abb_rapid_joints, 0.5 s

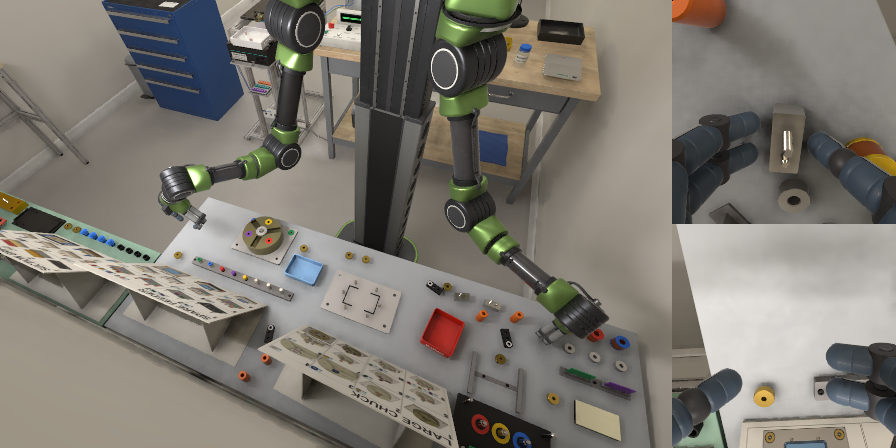R joints 19 13 98 -34 -89 -126, 521 -439 950, -1 0 -100, -17 98 0, 50, tips 0 -34 131, 12 33 132, -12 33 132. L joints 60 19 78 -40 -94 -94, 276 690 874, 0 0 -100, -86 52 0, 32, tips 0 25 146, 12 -24 146, -12 -24 146. Torso joints 700. Base. Camera 798 337 1808, -48 -32 -81, -50 86 -4
T_ROB_R: MoveAbsJ [19.2,12.9,98.3,-34.3,-89.2,-125.7], vmax, fine, tool0;
T_ROB_R: g_MoveTo 49.8;
T_ROB_R: Set_thumb [0.0,-34.1,130.7];
T_ROB_R: Set_index [11.5,33.0,131.9];
T_ROB_R: Set_middle [-11.5,32.7,131.9];
T_ROB_L: MoveAbsJ [59.6,18.6,77.5,-39.9,-94.1,-94.2], vmax, fine, tool0;
T_ROB_L: g_MoveTo 31.9;
T_ROB_L: Set_thumb [0.0,24.8,145.5];
T_ROB_L: Set_index [11.5,-24.1,146.3];
T_ROB_L: Set_middle [-11.5,-24.5,146.2];
Set_torso [700.4];
Set_base [0.0,0.0,0.0];

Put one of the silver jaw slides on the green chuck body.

T_ROB_R: g_MoveTo 50.3;
T_ROB_R: Set_thumb [0.0,-34.5,131.0];
T_ROB_R: Set_index [11.5,33.3,132.0];
T_ROB_R: Set_middle [-11.5,33.4,132.0];
T_ROB_L: MoveAbsJ [59.6,18.6,77.6,-39.9,-94.1,-94.2], vmax, fine, tool0;
T_ROB_L: g_MoveTo 20.8;
T_ROB_L: Set_thumb [0.0,17.9,145.5];
T_ROB_L: Set_index [11.5,-18.5,146.4];
T_ROB_L: Set_middle [-11.5,-19.2,146.2];
Set_base [0.1,-0.1,0.0];
